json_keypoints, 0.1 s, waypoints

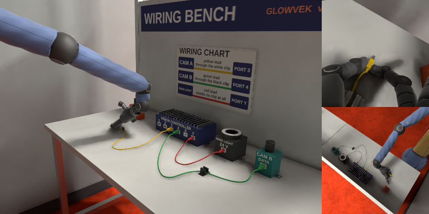R 892 -240 25, -13 83 -55, 90 33 28, 68, tips 0 -27 175, 15 127 155, -15 0 169. Base. Camera 184 -1449 518, 63 73 -28, 76 -65 1
{"arm": {"points": [906.7, -339.4, 91.4, 852.1, -254.7, 12.8, 931.2, -226.1, 37.7], "thumb": [0.0, -27.2, 174.6], "index": [15.2, 126.6, 154.9], "middle": [-15.2, -0.5, 169.0]}, "base": [0.0, 0.0, 0.000]}

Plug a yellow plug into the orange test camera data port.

{"arm": {"points": [906.4, -338.7, 91.3, 858.8, -251.5, 14.9, 924.1, -227.8, 35.5], "thumb": [0.0, -21.4, 172.5], "index": [15.2, 127.2, 155.2], "middle": [-15.2, -11.1, 162.5]}, "base": [0.0, 0.0, -0.001]}
